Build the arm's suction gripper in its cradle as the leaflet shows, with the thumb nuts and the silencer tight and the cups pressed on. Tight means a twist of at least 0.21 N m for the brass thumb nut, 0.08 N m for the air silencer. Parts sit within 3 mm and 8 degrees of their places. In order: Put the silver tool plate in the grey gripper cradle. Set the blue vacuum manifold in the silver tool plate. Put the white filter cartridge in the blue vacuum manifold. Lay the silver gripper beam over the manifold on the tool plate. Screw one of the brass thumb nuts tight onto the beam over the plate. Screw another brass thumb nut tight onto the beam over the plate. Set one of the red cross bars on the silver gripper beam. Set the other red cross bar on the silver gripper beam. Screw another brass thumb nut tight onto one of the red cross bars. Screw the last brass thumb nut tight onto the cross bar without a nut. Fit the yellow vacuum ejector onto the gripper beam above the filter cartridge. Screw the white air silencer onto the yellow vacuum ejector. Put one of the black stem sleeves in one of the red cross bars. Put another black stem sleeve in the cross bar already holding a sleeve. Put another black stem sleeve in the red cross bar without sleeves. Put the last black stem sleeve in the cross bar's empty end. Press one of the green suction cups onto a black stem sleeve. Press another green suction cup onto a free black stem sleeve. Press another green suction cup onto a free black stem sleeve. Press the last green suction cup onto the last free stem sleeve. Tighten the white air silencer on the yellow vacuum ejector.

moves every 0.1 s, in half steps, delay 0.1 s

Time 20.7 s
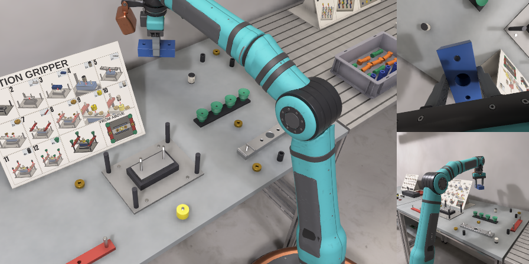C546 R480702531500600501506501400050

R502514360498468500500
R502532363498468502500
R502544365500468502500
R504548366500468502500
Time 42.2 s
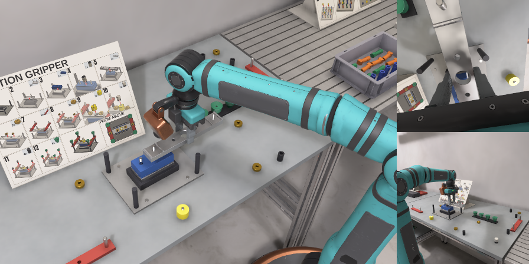C546 R498728466500600501561500421040

R401504455
R426508466
R457508480
hold
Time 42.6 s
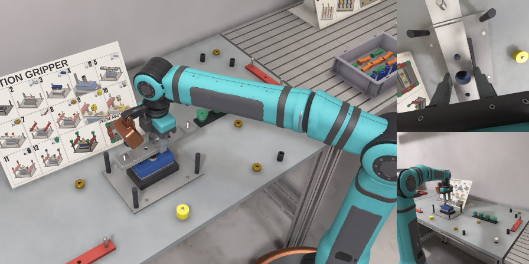C546 R482729459501600500561500421040

R495498496500502500500
hold
hold
hold
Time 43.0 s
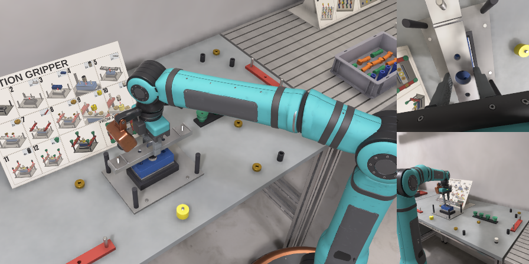C546 R480730459501600500560500420040

R503502502
R505510504499500502500
R505518504
R504520501
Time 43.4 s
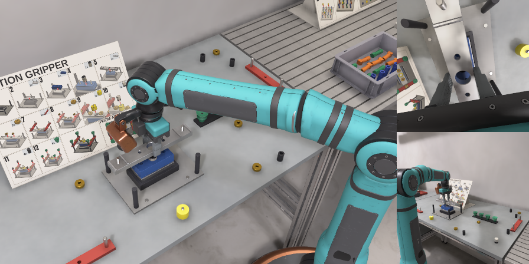C546 R480732459500600500560500420040

R503528500
R503534500
R503532500
R503522500
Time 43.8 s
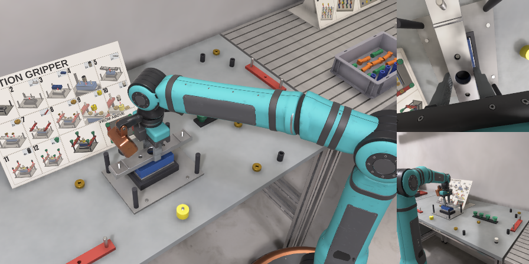C546 R480738459500600500560500420040

hold
hold
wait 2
R503502500500500500510
hold
